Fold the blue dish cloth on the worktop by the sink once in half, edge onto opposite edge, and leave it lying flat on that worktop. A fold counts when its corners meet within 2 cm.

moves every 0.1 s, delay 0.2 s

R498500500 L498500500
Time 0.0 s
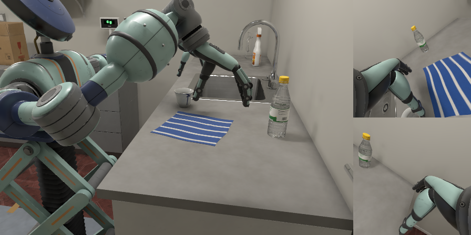C522 R528552419500600500598500481096t515488623i521606624m504606625r487607622e448545376 L519568542500600500402500519096t515512623i521394624m504394625r487393622e461560613

hold
Re505501504 Le506500496
Re505500503 Le504497497
Re504498502 L499499500e503495498
R498501501e504497501 Le502494499
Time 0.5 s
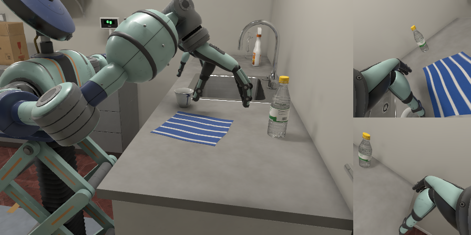C522 R528551419500600500598500481096t515488623i521606624m504606625r487607622e448544376 L519568542500600500402500519096t515512623i521394624m504394625r487393622e460559613

Re504495500 Le502492499
Re503494500 Le501488500
Re503495500 Le501490499
Re503495500 L498501501e502491499
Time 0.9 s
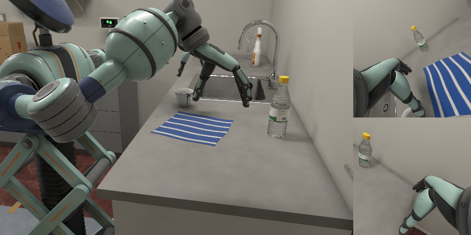C522 R528552420500600500598500481096t515488623i521606624m504606625r487607622e447541374 L519568541500600500402500519096t515512623i521394624m504394625r487393622e458554615

Re503492500 Le502488499
Re503492500 Le501487499
R497500500e503493500 L498499500e502486498
Re503493501 Le503488498
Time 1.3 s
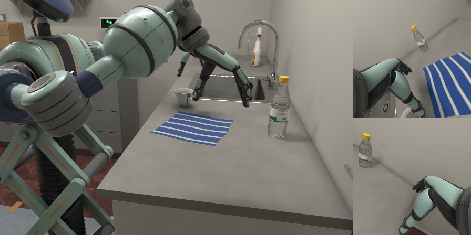C522 R528552419500600500598500481096t515488623i521606624m504606625r487607622e446537372 L519569542500600500402500519096t515512623i521394624m504394625r487393622e456549617

R498499500e504495502 L499499500e505490497
Re505497504 Le506494496
Re505497504 Le507496495
L498499501
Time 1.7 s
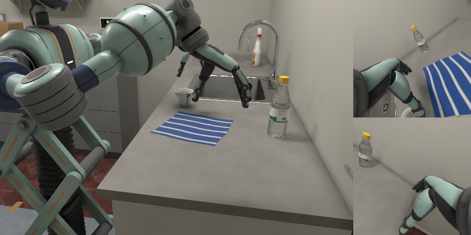C522 R528551419500600500598500481096t515488623i521606624m504606625r487607622e445534370 L519568541500600499402500519096t515512623i521394624m504394625r487393622e454543618

hold
R498499501
hold
hold
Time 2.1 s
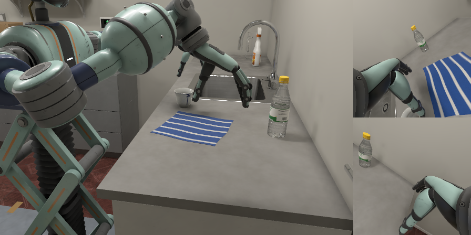C522 R528552419500600500598500481096t515488623i521606624m504606625r487607622e445534370 L518569542500600500402500519096t515512623i521394624m504394625r487393622e454543618

hold
R492502512500501500500t500502501i500498501m500497500r500497500 L496501501500501500500t500498501i500502501m500503500r500503500
R485505524500502500500t500506501i500494501m500494500r500494500 L494503501500502499500t500494501i500506501m500506500r500506500
R478508537500503500500t500509501i500491501m500491500r500491500 L491506502500504499500t500491501i500509501m500509500r500509500
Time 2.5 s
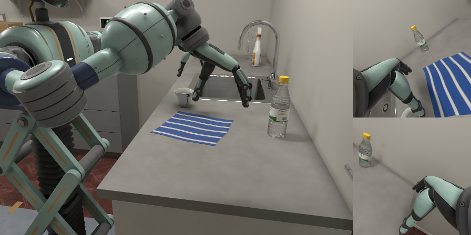C522 R527552421500600500598500481096t515488623i521605624m504606625r487606622e445534371 L518569542500600500402500520096t515512623i521395624m504394625r488394622e453543618

R475510544500504500500t500510501i500490500m500490500r500490500 L489508503500504500500t500490500i500510500m500510500r500510500
R473512547500505500500t500510500i500490500m500489500r500489500 L489509503500504500500t500490500i500510500m500511500r500511500
R473512548500505500500t500511500i500490500m500489500r500489500 L490509502500504500500t500489500i500510500m500511500r500511500
R474513547500504501500t500511500i500490500m500489500r500489500e521498526 L490509501500505500500t500489500i500510500m500511500r500511500
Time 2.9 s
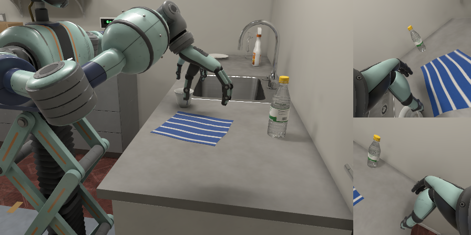C522 R519556435501600500597499476082t515499625i521594625m504595625r488595622e448534374 L515572542500600500403500524081t515501624i521406625m504405625r488404622e450543620

R473514548500504501500t500511500i500489500m500489500r500489500e519486527 L490509502500505500500t500489500i500511500m500511500r500511500
R473514548500504500500t500511500i500489500m500489500r500489500e516474528 L490509503500505500500t500489500i500511500m500511500r500511500
R473514547500505500500t500510500i500489500m500489500r500489500e515470531 L490510503500504500500t500489500i500511500m500511500r500511500
R473515546501505501500t500509500i500493500m500490500r500493500e515473536 L490511502500504500500t500490500i500507500m500510500r500507500
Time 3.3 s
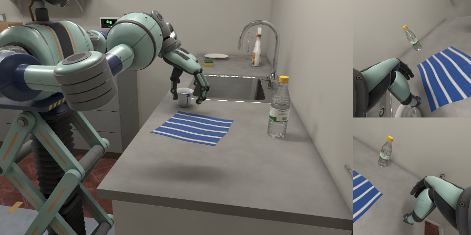C522 R508563457501600500595499469051t515514625i521579625m504580625r488580622e457528386 L511576543500600500405500532051t515486624i521421625m504420625r488420622e445542623

R474515545501505501500t500508500i500495500m500495500r500495500e515479540 L492510502500505500500t500493500i500505500m500505500r500505500
R474518546500504500500t500503500i500496500m500496500r500496500e514481543 L493512501500505500500t500498500i500504500m500504500r500504500
R475519546500504500500t500499500i500499500m500499500e514488547 L493512502500504500500t500502500i500501500m500501500
R475521545500505500500t500507498i500495499m500496499e515501547 L493511502500504500500t500493498i500505499m500504499
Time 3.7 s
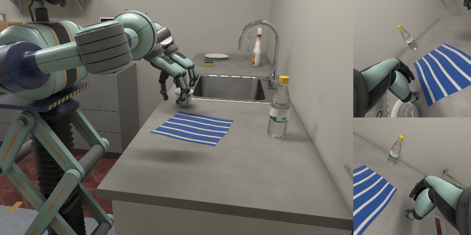C522 R498569473500600500593500463034t515523625i521572625m504571625r488572622e462518398 L508581543500600500407500537033t515477624i521428625m504429625r488428622e441542625

R475524542501504501500t500501500i500499500m500499500e514512544 L494512502500504500500t500499500i500501500m500501500
R478527537500502500500t500505499i500497499m500499499e512518539 L496511501500503499500t500497500i500502500m500501500
R482527530500501500500t500498501i500501501m500501501e509520532 L497510500t501490498i500506499m500502499
R487525521i500501500m500501500e508527519 L497508500t500501500i500499500m500499500
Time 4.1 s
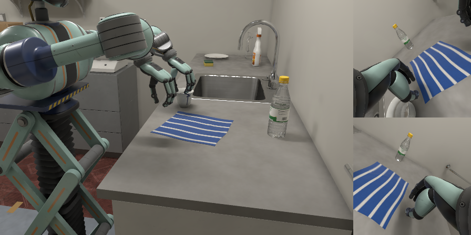C522 R488579491500600500591500458028t515526624i521568625m504568625r488570622e467516419 L506586544500600500409500542028t515475624i521432625m504432625r488430622e438542626

R492522512e506525508 L498506500
R496513505
R497504501 L499500500
R498500500
